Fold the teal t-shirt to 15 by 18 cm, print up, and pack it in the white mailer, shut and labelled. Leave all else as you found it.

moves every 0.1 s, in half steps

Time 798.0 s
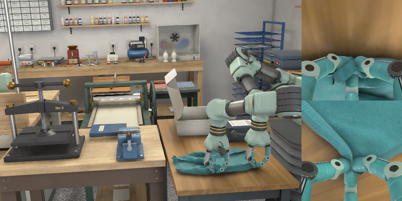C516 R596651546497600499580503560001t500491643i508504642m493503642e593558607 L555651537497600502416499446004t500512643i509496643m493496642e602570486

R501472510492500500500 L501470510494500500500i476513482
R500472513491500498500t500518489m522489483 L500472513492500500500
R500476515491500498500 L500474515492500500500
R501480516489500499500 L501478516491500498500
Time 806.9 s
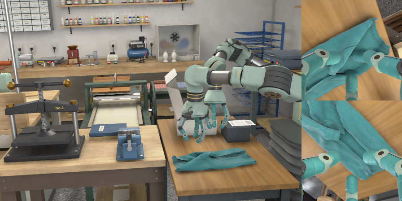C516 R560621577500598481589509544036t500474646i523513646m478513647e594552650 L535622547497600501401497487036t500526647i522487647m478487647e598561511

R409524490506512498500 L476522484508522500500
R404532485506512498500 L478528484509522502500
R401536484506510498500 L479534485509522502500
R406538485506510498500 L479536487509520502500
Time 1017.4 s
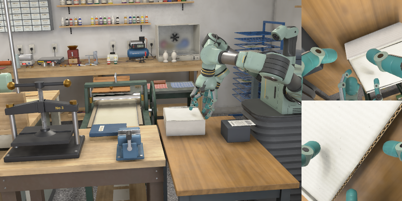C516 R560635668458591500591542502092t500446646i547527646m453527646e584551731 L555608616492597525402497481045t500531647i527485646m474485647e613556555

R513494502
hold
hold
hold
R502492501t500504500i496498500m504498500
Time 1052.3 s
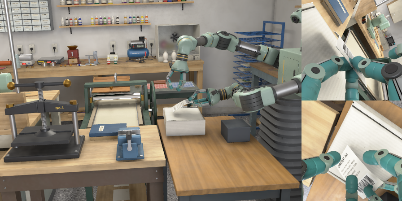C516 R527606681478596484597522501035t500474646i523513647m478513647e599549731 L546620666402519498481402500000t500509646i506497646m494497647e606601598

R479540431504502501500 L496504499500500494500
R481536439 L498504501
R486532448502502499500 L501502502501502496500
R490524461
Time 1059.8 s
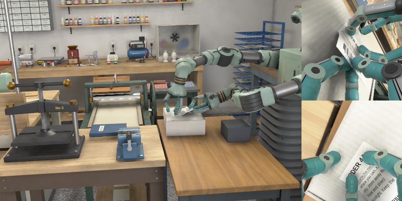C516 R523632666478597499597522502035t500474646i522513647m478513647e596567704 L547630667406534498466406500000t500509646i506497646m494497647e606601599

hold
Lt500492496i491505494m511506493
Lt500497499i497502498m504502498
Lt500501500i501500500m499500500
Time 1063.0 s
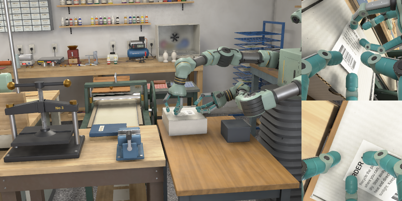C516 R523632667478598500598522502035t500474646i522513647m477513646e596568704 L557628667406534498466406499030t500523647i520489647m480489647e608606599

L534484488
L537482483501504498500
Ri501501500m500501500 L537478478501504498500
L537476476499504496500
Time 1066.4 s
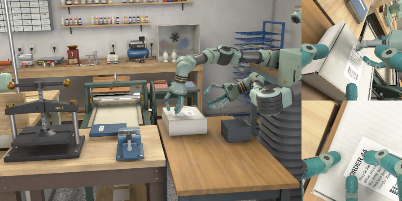C516 R524630666478598499598522503036t500474646i522513647m477513647e596566705 L566612641408539507461408502070t500543647i537479647m463478647e615595570

R523498508501494496500 L493456421499506496500
R527498506501494496500 L492454419
R529500506501494496500 L493454421499504498500
R530498508501494496500 L492456425499504498500
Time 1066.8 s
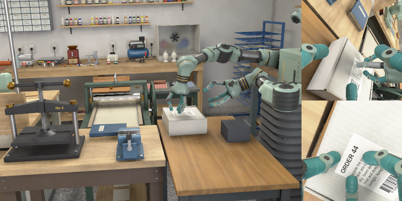C516 R528630667480598499598520506035t500474646i522513646m477513647e596563710 L564605627409541509459409504070t500543647i537479647m463478647e625586554

R530498508500494494500 L494460431499504498500
R528498508498494494500 L494464437499504498500
R525500507499494496500 L494470445499504498500
R521500506499494496500 L495472456
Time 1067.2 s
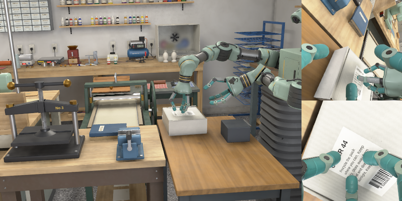C516 R532631668483599498598517510035t500474646i522513646m477513647e596561714 L563599616410542511458409505070t500543647i537479647m463478647e636582544

R516500506 L496478468
R514498504 L500486479
L501492489
L501494498500502500500
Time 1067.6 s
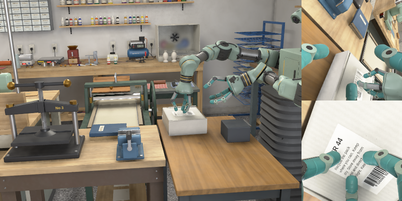C516 R534631668484599498598516511035t500474646i522513646m477513647e596560716 L563597612410542511458409505070t500543647i537479647m463478647e640580540

hold
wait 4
R503498503 L503496503
R501498504 L504496505
hold
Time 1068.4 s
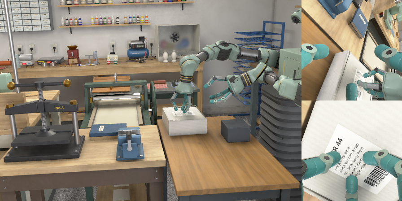C516 R533631668484599498598516511035t500474646i522513646m477513647e596560716 L562597612410542512458409506070t500543647i537479647m463478647e641580540

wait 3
R505498503
hold
R503500503
R503502503
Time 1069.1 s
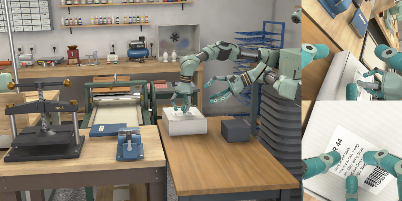C516 R533631668484599498598516511035t500474646i522513646m477513647e596561716 L563597612410542512458409506070t500543647i537479647m463478647e640580540

R503506503
R505508503502498499500
R505508503
R505506503
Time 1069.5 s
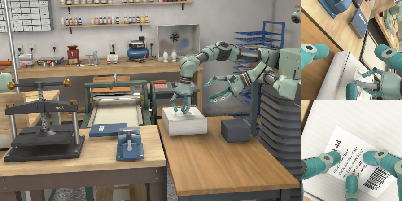C516 R533632669485599499598515512035t500474646i522513646m477513647e596561715 L563597612410542512458409506070t500543647i537479647m463478647e640580540

R505506503
R503508503
R503508503499500498500
R503498503500500500500
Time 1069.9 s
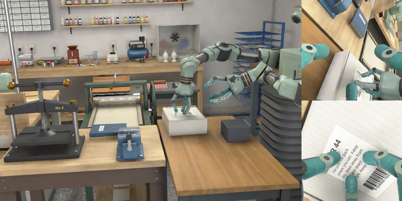C516 R534633668485599498598515512035t500474646i522513646m478512646e596562715 L563597612410542512458409506070t500543647i537479647m463478647e640580540

hold
hold
hold
Rm500501500
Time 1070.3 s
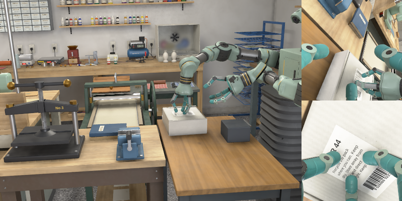C516 R534633669485599499598515512035t500474646i522513646m478512646e596562715 L563597612410542512458409506070t500543647i537479647m463478647e640580540

hold
Rm500502500
R502500501
R503502503
R503504503
R503506503m499501501
hold
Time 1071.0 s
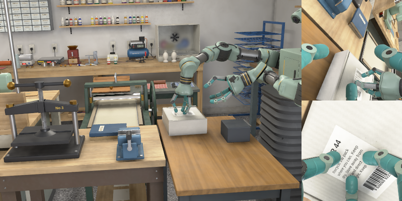C516 R534633669485599499598515512035t500474646i522513646m478513646e596562715 L563597612410542512458409506070t500543647i537479647m463478647e640580540

R503506503499500498500i501501501
hold
hold
Rm499502502
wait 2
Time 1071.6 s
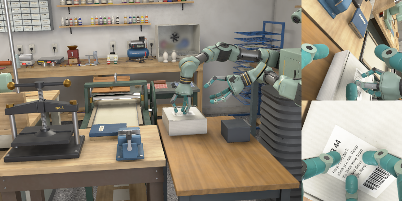C516 R534633668486599498598514512035t500474646i522512646m478513647e596562715 L563597612410542512458409506070t500543647i537479647m463478647e640580540

R503496503i502502501
R503494503
R503490503
R505486503i499500500
R513486502m499501500
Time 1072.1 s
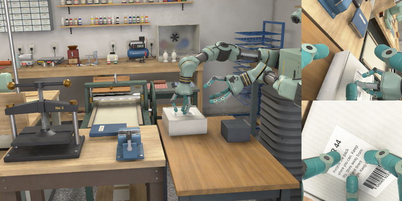C516 R534632669486599498598514512037t500474646i523514647m477514648e596561715 L562597612410542512458409506070t500543647i537479647m463478647e640580540

R522490504m500499499
R533496505501500502500
R542498506
R542500506
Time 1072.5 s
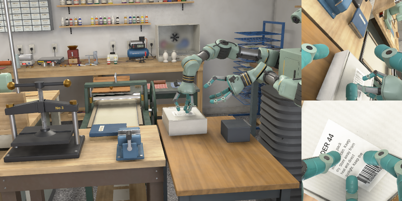C516 R538631669485599499598515512036t500474646i522513647m477513647e596558719 L563597612410542512458409506070t500543647i537479647m463478647e640580540

R537500505
R526502505
R518504503
R511506503
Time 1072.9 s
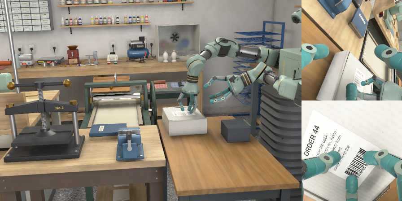C516 R543632670485599499598515512036t500474646i522513647m477513647e596556723 L563597612410542512458409506070t500543647i537479647m463478647e640580540

R507506502
R505506503
R505504503
hold
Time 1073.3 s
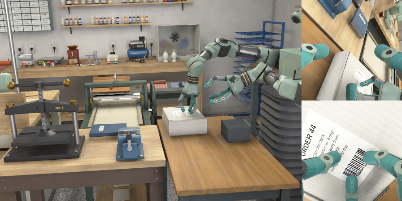C516 R543633670485599499598515512036t500474646i522513647m477513647e596557723 L563597612410542512458409506070t500543647i537479647m463478647e640580540

hold
hold
Rm501501500
R503504503
hold
R503506503i501500500
hold
Ri501501500
hold
hold
R503506503
hold
Rm500502501
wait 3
R503496503t500491500i508507501m491507501
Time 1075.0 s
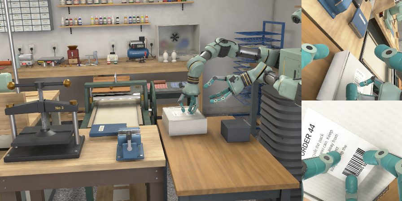C516 R543633669485599498598515512035t500474647i523513646m478512646e596557723 L563597612410542512458409506070t500543647i537479647m463478647e640580540

R503494503t500488500i513509501m486510501
R503484503t500490500i514510500m484511500
R504474501i511507500m488508500
R502462501i502501500m496502500
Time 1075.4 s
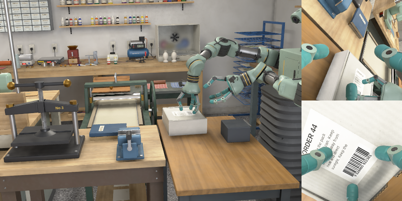C516 R543631670485599499598515512067t500462647i537523647m462523647e597556723 L562597612410542512458409506070t500543647i537479647m463478647e640580540

R502456501i497497500m503497500
R502456501
R503458503t500493500i503501500m498500500
R505462509t500485500i512506500m489506500
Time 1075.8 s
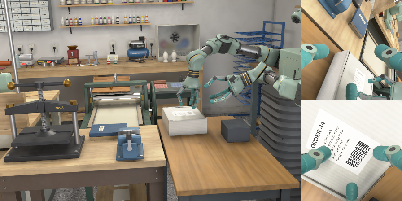C516 R543624670485599499598515512068t500458647i536521647m463521647e598552723 L563597612410542512458409506070t500543647i537479647m463478647e641580540

R507462517498502501500t500481500i516509500m485508500
R513462529496502501500t500487500
R517460543494502502500
R522458558494500502500
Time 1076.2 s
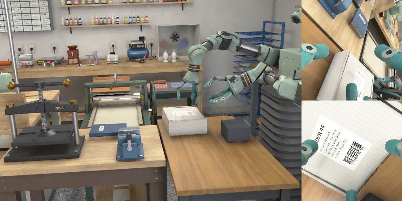C516 R545617674484599497598516511099t500442647i550529647m451528647e599548729 L563597612410542512458409505070t500543647i537479647m463478647e640580540

R527458567492500502500m499501500
R529458577492500500500
R534458584492502500500
R534458592490502501500
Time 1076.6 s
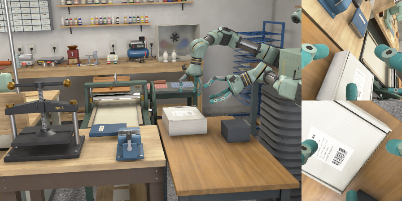C516 R550610687483598492598517509100t500442647i550529647m450529647e604543744 L563597612410542512458409506070t500543647i537479647m463478647e641580540

R537458595490502501500
R538460597490500501500
R537462595490500501500
R537466593490500501500
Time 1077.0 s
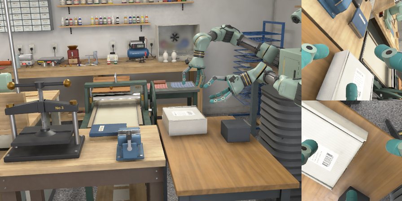C516 R555604704482597486598519508100t500442647i550529647m450529647e612541762 L563597612410542512458409506070t500543647i537479647m463478647e641580540

R534466590490502501500
R532470584492502500500
R529472577494502500500
R526476565494500500500
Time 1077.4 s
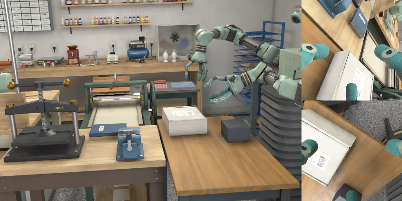C516 R560599718481596481598520506100t500442647i550529647m450529647e621542777 L563597612410542512458409506070t500543647i537479647m463478647e641580540

R523480554494500502500
R517486541496500501500
R513490528
R508494514
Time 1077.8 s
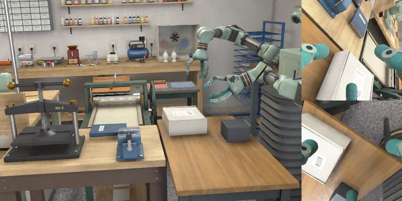C516 R562597725481596479598521505100t500442647i550529647m450529647e627543783 L563597612410542512458409506070t500543647i537479647m463478647e641580540

hold
hold
R502496499
hold
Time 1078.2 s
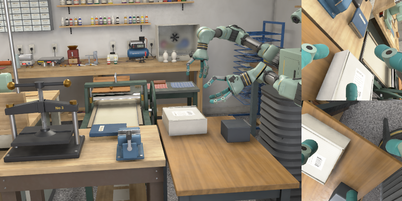C516 R562597725481596479598520505100t500442647i550529647m450529647e627543784 L563597612410542512458409506070t500543647i537479647m463478647e640580540

hold
hold
hold
hold
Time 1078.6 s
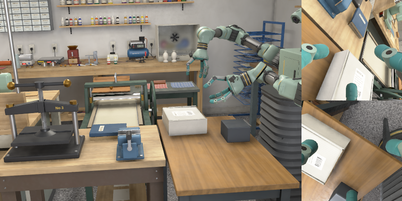C516 R562597725481596479598520505100t500442647i550529647m450529647e627543784 L563597612410542512458409506070t500543647i537479647m463478647e640580540

hold
hold
hold
hold
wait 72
done
